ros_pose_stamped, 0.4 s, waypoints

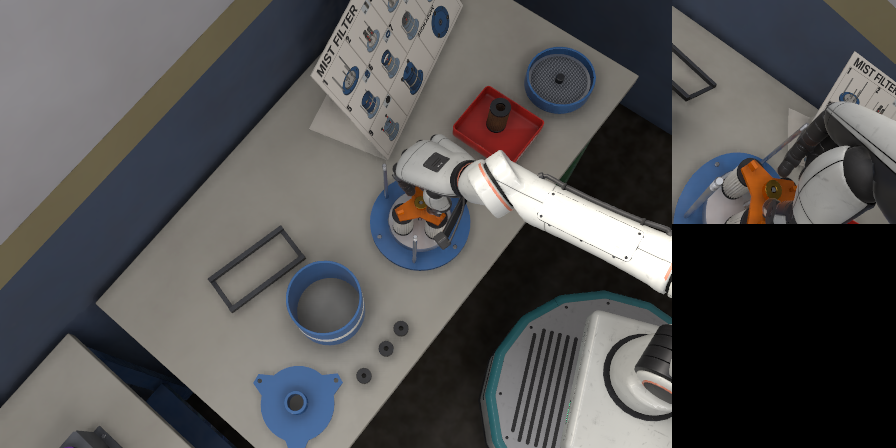R 574 -173 1005, 0 0 -100, 90 -44 0, 17, tips 21 39 176, 21 94 178, 9 62 105, -14 57 94, -30 56 85. Camera 474 298 2308, 18 -27 -95, -95 -29 -9
pose: {position: {x: 0.5742, y: -0.1728, z: 1.0046}, orientation: {x: -0.849, y: -0.529, z: 0.001, w: 0.001}}
gripper: {position: 0.0171}
thumb: {thumb_x: 0.0214, thumb_y: 0.0393, thumb_z: 0.1764}
index: {index_x: 0.0213, index_y: 0.0939, index_z: 0.1778}
middle: {middle_x: 0.0086, middle_y: 0.0615, middle_z: 0.1053}
ring: {ring_x: -0.0138, ring_y: 0.0571, ring_z: 0.0939}
little: {little_x: -0.0303, little_y: 0.0558, little_z: 0.0847}

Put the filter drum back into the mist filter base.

pose: {position: {x: 0.5775, y: -0.1636, z: 1.0978}, orientation: {x: -0.833, y: -0.554, z: 0.000, w: 0.001}}
gripper: {position: 0.0170}
thumb: {thumb_x: 0.0214, thumb_y: 0.0388, thumb_z: 0.1765}
index: {index_x: 0.0213, index_y: 0.0944, index_z: 0.1778}
middle: {middle_x: 0.0084, middle_y: 0.0614, middle_z: 0.1046}
ring: {ring_x: -0.0139, ring_y: 0.0572, ring_z: 0.0939}
little: {little_x: -0.0300, little_y: 0.0558, little_z: 0.0847}
